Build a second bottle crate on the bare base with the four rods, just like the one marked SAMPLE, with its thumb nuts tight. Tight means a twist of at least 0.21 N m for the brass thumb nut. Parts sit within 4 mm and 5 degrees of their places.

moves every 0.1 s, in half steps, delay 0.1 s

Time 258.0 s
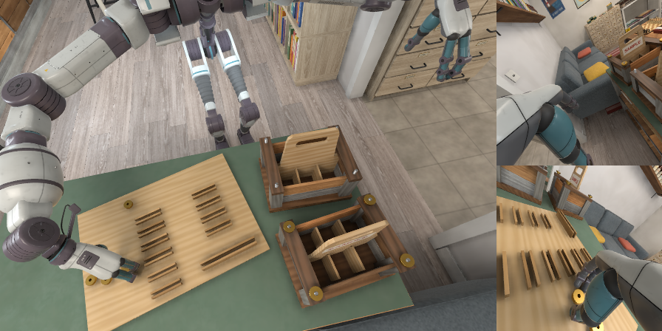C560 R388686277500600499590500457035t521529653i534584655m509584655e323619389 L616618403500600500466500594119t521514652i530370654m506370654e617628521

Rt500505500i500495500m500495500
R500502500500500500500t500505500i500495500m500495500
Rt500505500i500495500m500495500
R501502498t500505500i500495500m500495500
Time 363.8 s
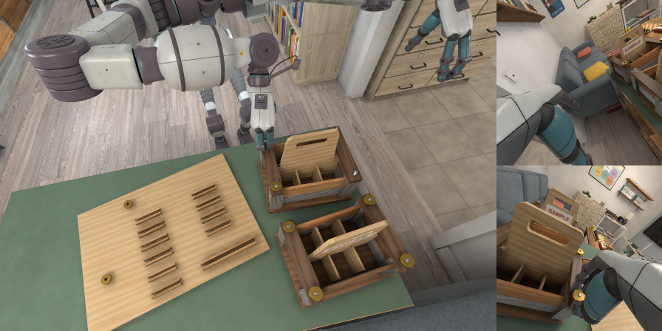C560 R499650364500600499488499401022t521537652i534578654m509579654e391578365 L616618403500600500466500594119t521514652i530370654m506370654e618628521

Rt500498500i500502500m500501499
Rt500493500i500506500m500505500
Rt500491500i500511500m500509500
Rm500510500
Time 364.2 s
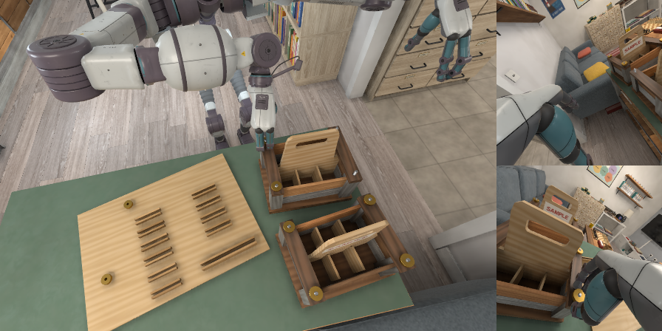C560 R499650365500600500486500401030t521533652i534582654m509583654e392578365 L616618403500600500466500594119t521514652i530370654m506370654e617628521

Rt500497501i500504501m500505501
R498500499500492500500m500501501
R497500501497454501500m500498501e449494505
R496498502496414500500i500499500
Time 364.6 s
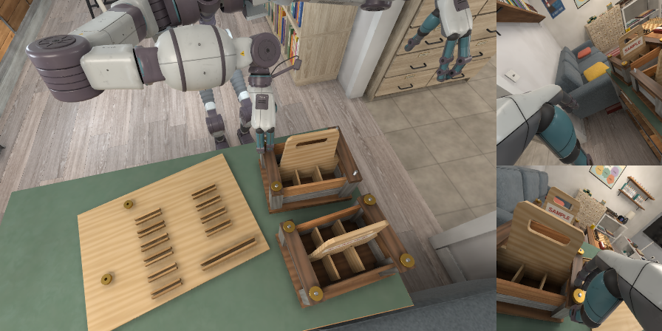C560 R499650365499600500493500400041t521528653i534589655m509589655e392578365 L616618403500600500466500594119t521514652i530370654m506370654e618628521

R494494503495398497500m500499500e383518515
R494494499495398497500
R497494494498404496500e391530520
R500496493499412495500e411516522
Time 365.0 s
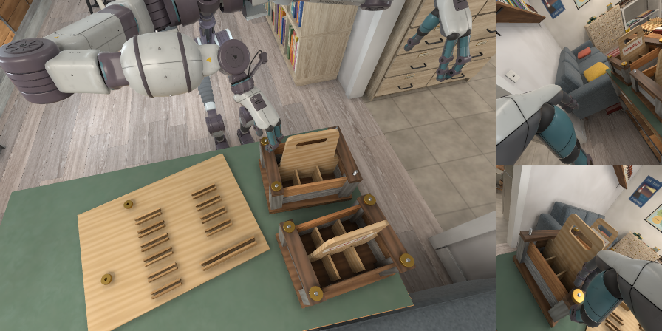C560 R498649365500600495562496422040t521528653i534588655m509588655e371580367 L616618403500600500466500594119t521514652i530370654m506370654e617628522

R501496491501422494500e438506519
R501494494503430495500e458508513
R502498497502436497500
R504500498501438498500
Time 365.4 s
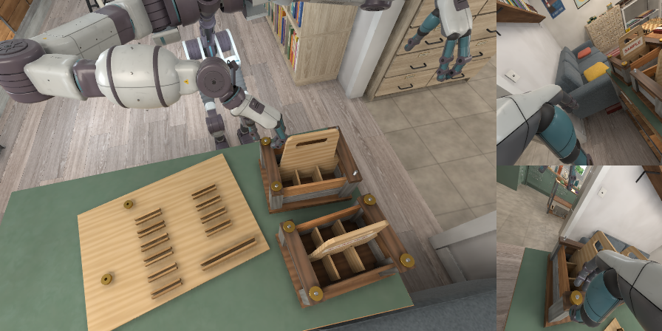C560 R499649364504600496595495468040t521528653i534588655m509588655e358582371 L616618403500600500466500594119t521514652i530370654m506370654e618628521

R503502499503440499500
R499502502503438499500
R498502503503436499500
R500500504504430498500
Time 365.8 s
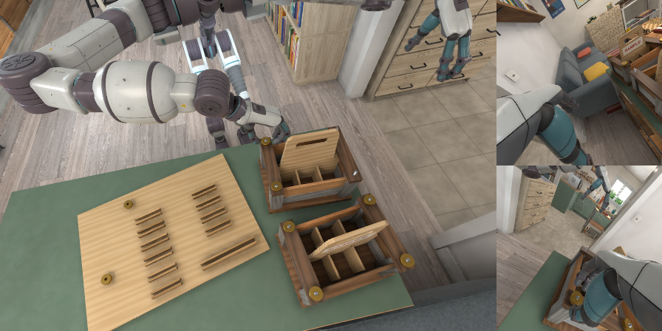C560 R499649364505600498599496514040t521528653i534588655m509588655e358590369 L616618403500600500466500594119t521514652i530370654m506370654e618628521

R500500504504424498500
R501500503503418499500e564550477
R500500500500408500500e588534475
R501502498499398502500t500503500i500496500m500497500
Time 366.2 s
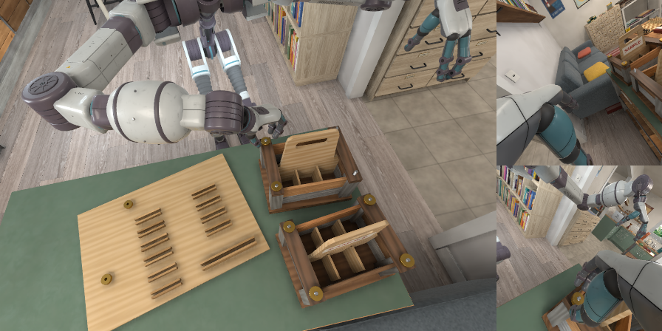C560 R498649365506600502574494566040t521528653i534588655m509588655e367602365 L616618403500600500466500594119t521514652i530370654m506370654e618628521

R504504498498394503500t500506500i500493500m500494500e623512479
R505504496500392504500t500509500i500490500m500491500e631498486
R504500498499392506500t500511500i500489500m500490500
R503500499497402505500t500507500i500493500m500494500e609474499
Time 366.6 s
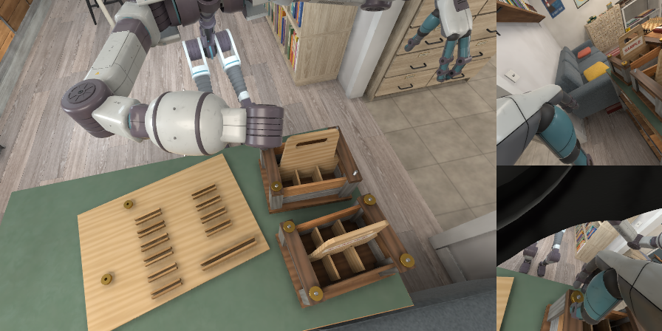C560 R499650364504600505505495600026t521534654i534580655m509581655e391606361 L616618403500600500466500594119t521514652i530370654m506370654e617628521

R502504501493442505500t500498500i500494500m500494500e559458502
R499504502491488504500t500509497i499495498m500496498e518464501
R496504500494532503500t501521493i498489496m499491496
R497502498499564502500t502533488i497486494m499487493e443500499
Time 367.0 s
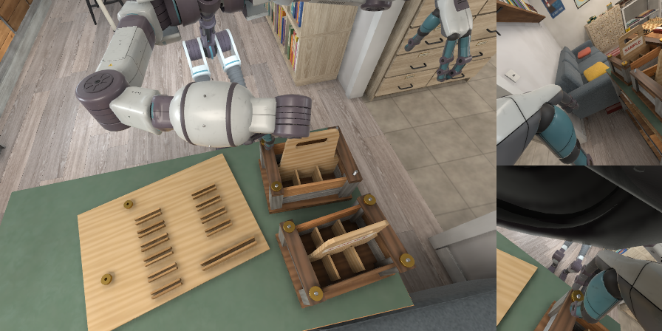C560 R499650364501600501475500597021t522535654i534575655m509576655e404600361 L616618404500600500466500594119t521514652i530370654m506370654e618628521

R498500499502576501500t504532489
R498498499503578499500t506533489i497486495m499486494
R497498501503578499500t507533488i497485494
R498498503502578497500t507532488
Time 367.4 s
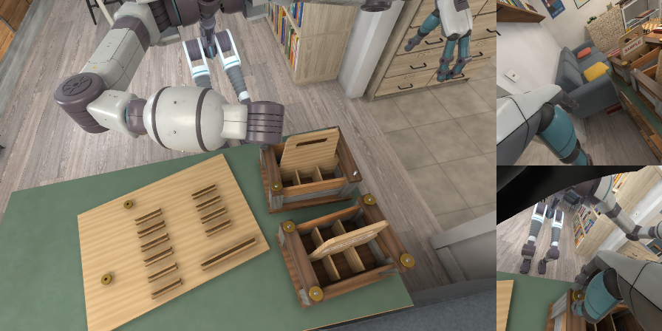C560 R498650364500600501530499595017t519538653i534575654m509576654e390601361 L616618403500600500466500594119t521514652i530370654m506370654e618628521

R498496503502578497500t507530489i497485495e410494515
R498496503502578497500i497486495m500487494e413482519
R499496506502578497500t507528490
R499494509502576497500t506527491i497486495m500488495e427468522
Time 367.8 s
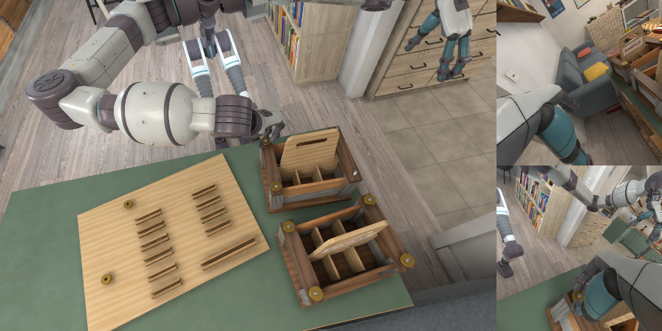C560 R498650364501600501578499563017t520538653i534575655m508576654e373599364 L616618403500600500466500594119t521514652i530370654m506370654e618628521

R499494509502574497500e438452524
R499494509502570497500t507526491i498487495e455448522
R500496507499566497500e465444521
R501496505499564497500t507525492
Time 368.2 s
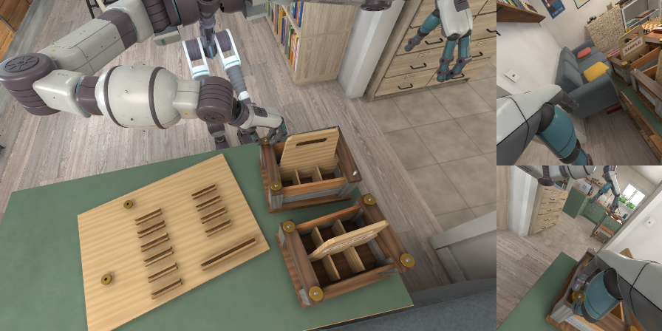C560 R498650365502600501599498514017t520538653i534574654m509577654e361590368 L616618403500600500466500594119t521514652i530370654m506370654e617628521

R501494505500562500500
R502494504500560500500i497488496
R504494500498562499500e508476502
R504494500497566498500
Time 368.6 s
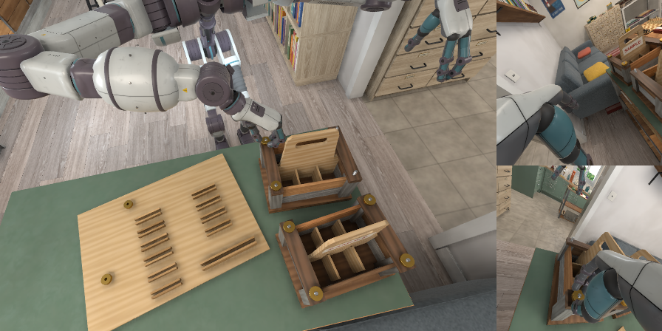C560 R499650364502600501595498468017t521538653i535575655m509576654e359580371 L616618403500600500466500594119t521514652i530370654m506370654e618628521

R504494498497570498500
R504492498497574498500
R504494498498578499500e563476488
R503494499499578502500t503518495i498491497m500493497
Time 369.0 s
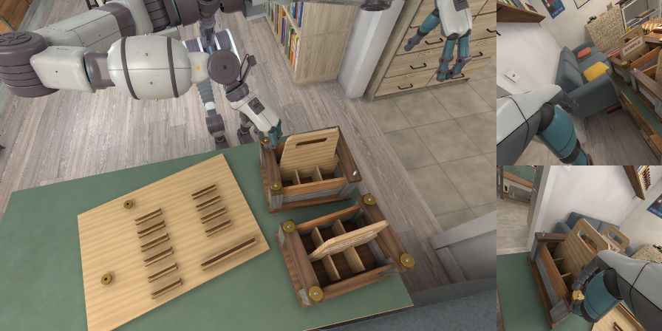C560 R499650364503600498565497424018t522537653i534575655m509575654e364577370 L616618403500600500466500594119t521514652i530370654m506370654e617628521

R502494501498578503500t501506499i499498499m500498499e592468489
R502494501498570503500t500499500i500501500m500501500
R503496502501542505500
R503500502504516505500t501500500i500501500m500501500
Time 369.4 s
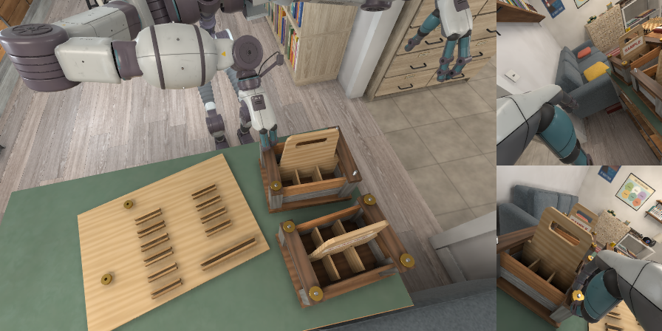C560 R499650364502600498518498402021t522535654i535576655m509577655e381572367 L616618403500600500466500594119t521514652i530370654m506370654e618628521

Rt501499500i500501500
Rt501497500i500503500m500503500
Rt500493499i500509499m500507499
Rt499492499i500513499m500512499
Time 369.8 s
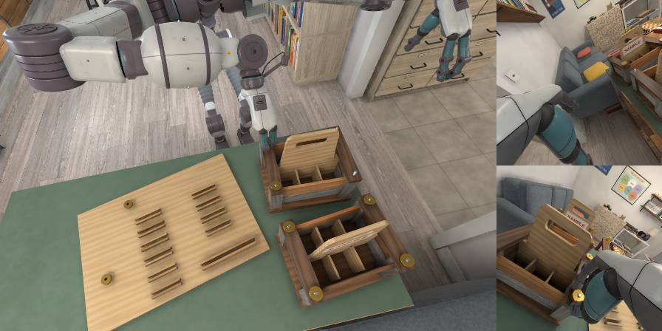C560 R499650365500600500515500401025t523533654i535579655m509579655e384572367 L616618403500600500466500594119t521514652i530370654m506370654e617628521

Rt499495500i499509500
Rm500504500
R499500502500484500500i499500501m500500501e482496503
R499498502498444499500i500499500
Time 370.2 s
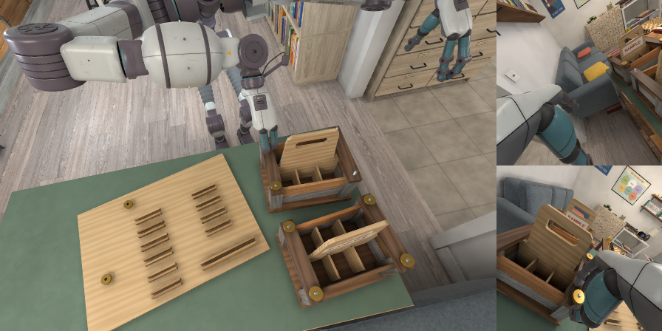C560 R499650365500600500516500401042t522527653i534589655m509589654e384572367 L616618403500600500466500594119t521514652i530370654m506370654e618628521

R496494500497414498500i500499500e402522513
R492494498495406497500
R496494495496410495500e409528517
R501498494499418495500
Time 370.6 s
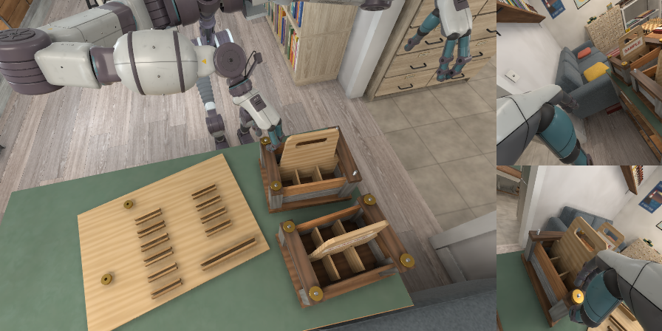C560 R498649365500600496570497428041t522527653i534588655m509589655e369575369 L616618403500600500466500594119t521514652i530370654m506370654e617628522

R503498495500428496500
R503500495502436497500e469520505
R500498496504440498500
R500500500503440499500e495544493
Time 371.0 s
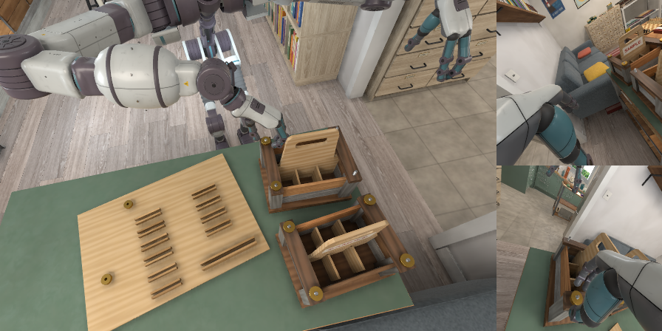C560 R499649364503600497596496473041t522527653i534588655m509589655e359580371 L616618403500600500466500594119t521514652i530370654m506370654e617628522

R501500503503440499500e501572487
R499502502503438499500
R499502502504434498500
R498502503504428498500e536554482
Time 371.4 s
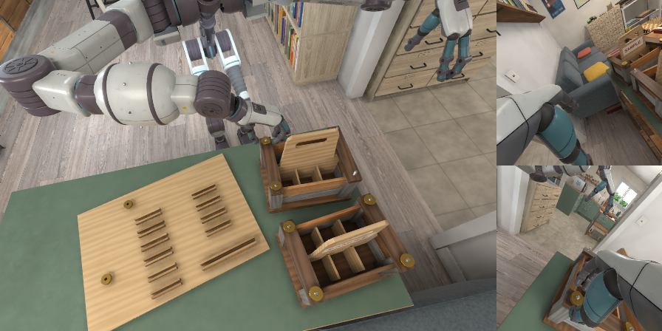C560 R499649365504600499598496519041t522527653i534588655m509589655e359591369 L616618403500600500466500594119t521514652i530370654m506370654e618628521

R499500502501420498500
R500500500501412498500e576538477
R503502499500404500500
R504502498499400502500t500503500i500497500m500497500e613520477
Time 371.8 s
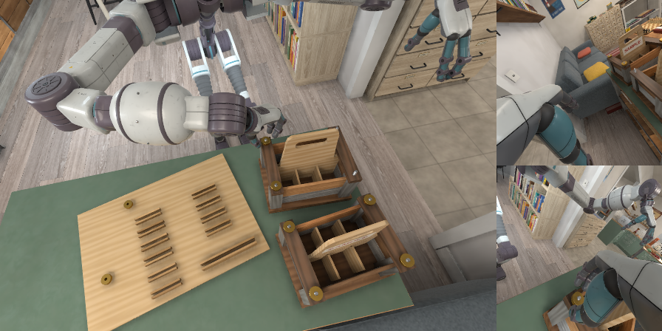C560 R498649365506600502568495573041t522527653i534588655m509589655e369602365 L616618403500600500466500594119t521514652i530370654m506370654e617628521

R502506497500400504500t500506500i500494500m500494500
R503502495497400505500t500509500i500491500m500491500e618498488
R504502498497398505500t500511500i500489500m500489500e614488494
R503500499497410505500t500511500i500494500m500493500e599470500
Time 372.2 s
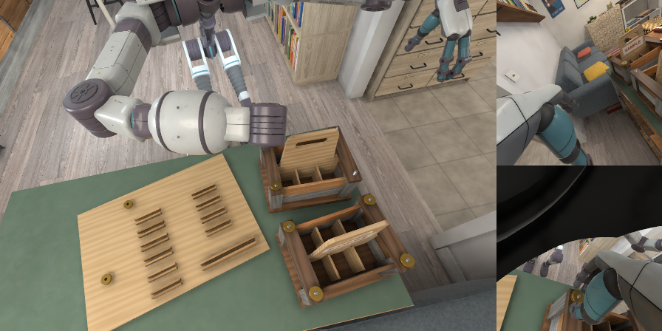C560 R498650364503600504500496600027t522534653i534581655m509581655e392605361 L616618403500600500466500594119t521514652i530370654m506370654e618628521

R503500499495448504500t500498500i500494500m500495500e554462503
R499504502494492503500t500508497i499495498m500496498e508468502
R496504500495536504500t501520493i498489496m500490495
R497502498499566502500t502532488i497485494m499487493
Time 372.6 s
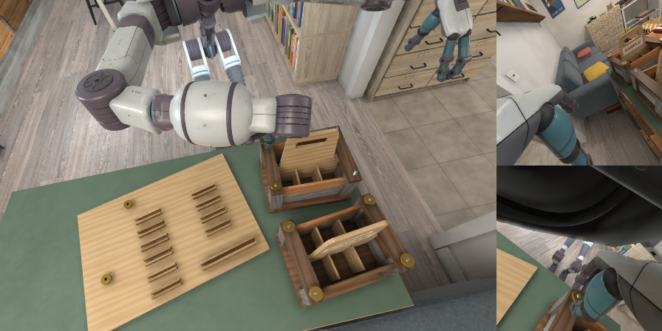C560 R499650364501600501474499597020t522536653i534576655m509576655e404599361 L616618404500600500466500594119t521514652i530370654m506370654e618628521

R498500499500578500500t504534488i497485495m499486494
R497498501503580499500t505534487
R497498501503580499500i497485494e414502508
R497498501502580497500t505532488m500486494
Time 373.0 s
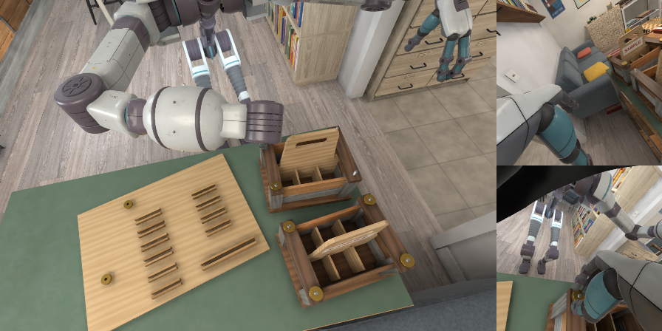C560 R498650364500600501531499595017t520538653i534575654m508576654e390601361 L616618403500600500466500594119t521514652i530370654m506370654e618628521

R498496503502580497500t505531489i498485495e410490515
R498496503502578497500
R499496506502578497500t505529489i498486495m499487494e421474521
R499496506502576497500t505528490i497487495
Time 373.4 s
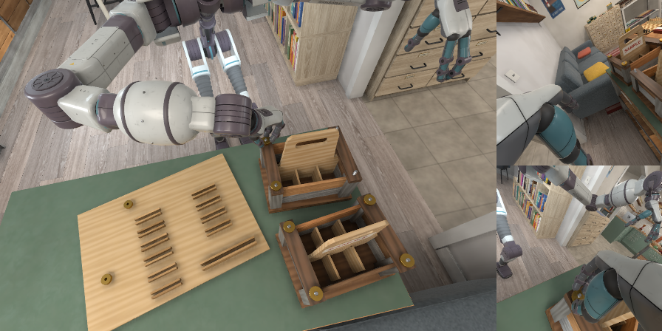C560 R498650364501600501579499562017t520538653i535575654m509576654e372599364 L616618403500600500466500594119t521514652i530370654m506370654e618628521

R499496509502574497500t505527491i497488496m499488495e440456523
R499496509500570496500e452446523
R500496507499566497500e469440521
R501496505500562500500
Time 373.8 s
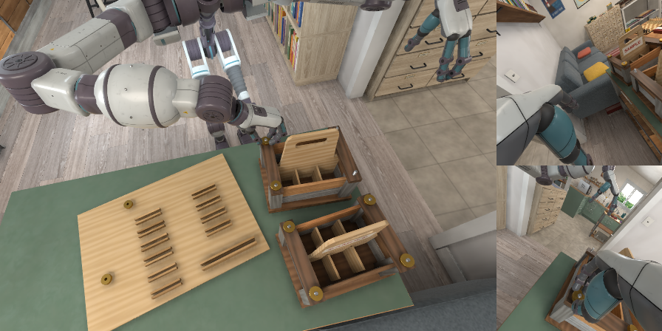C560 R498650365503600501599497512017t520538653i534575654m508576654e360589369 L616618403500600500466500594119t521514652i530370654m506370654e617628521

R502496504500560500500t506526491
R502496504498558499500m500488495
R504496500498560499500e509484501
R505494499498564499500
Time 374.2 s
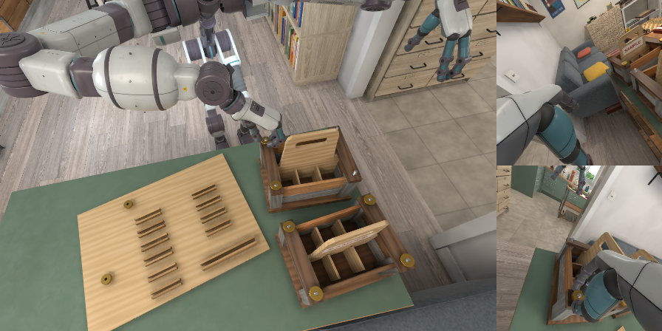C560 R498650365502600500595498467017t521538653i534575655m508576654e359578372 L616618403500600500466500594119t521514652i530370654m506370654e618628521

R506494497498570496500
R506494497497574498500e547478490
R504494498497578501500t504526491m501491496e564468489
R503494499497578501500t503518495i498492497m500494497
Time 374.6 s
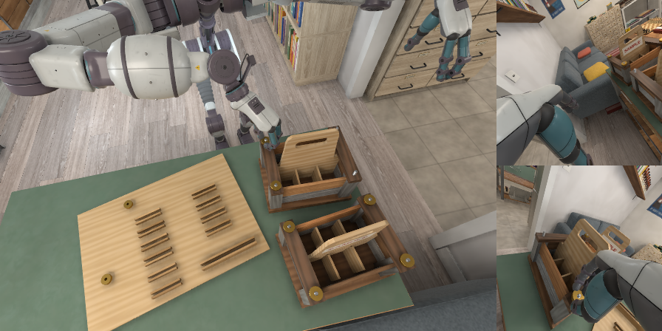C560 R499650364503600499565497424017t522537653i534575654m508575654e365577370 L616618403500600500466500594119t521514652i530370654m506370654e617628521

R503494502498578503500t501504499i500498499m500498499e592468489
R503494502500570504500t500499500i500501500m499500500
R503498502501540505500
R502502504504514505500t501499500i500501500m500500499
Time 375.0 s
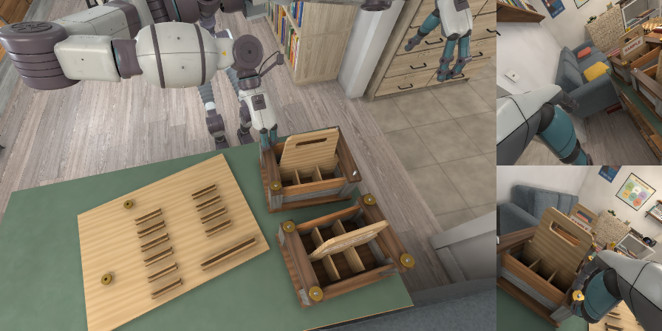C560 R499650365501600498518498402020t521536653i534576655m507577655e381571368 L616618403500600500466500594119t521514652i530370654m506370654e618628521

Ri500501500m500500499
Rt501496500i500504500m500502499
Rt500494500i499509500m501507500
Rt499492500i499513500m501511500
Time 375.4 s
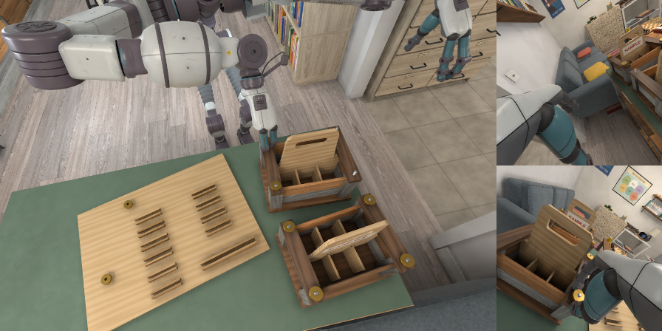C560 R499650365500600500516500401025t522534653i535580655m507579654e384571367 L616618403500600500466500594119t521514652i530370654m506370654e617628521

Rt499495500i499509500m502511500
Ri500503500m501505500
R498498499500486500500i500499500m501500500e486498504
R498498499498446499500e438508508
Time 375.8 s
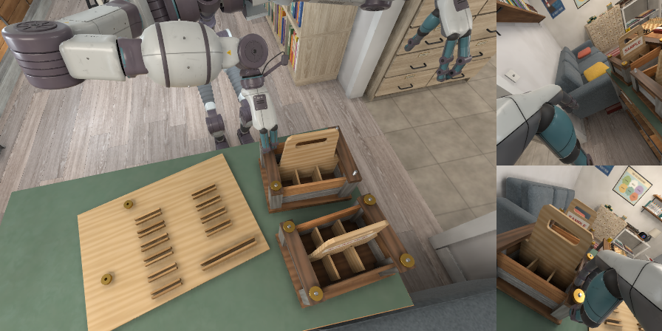C560 R499650365500600500517500401042t521528653i534590655m509590654e384571367 L616618403500600500466500594119t521514652i530370654m506370654e617628521

R496496500495412497500i500499500
R493494496495406497500e394530515
R494494494496412495500e414528517
R501496494499422495500e432526514
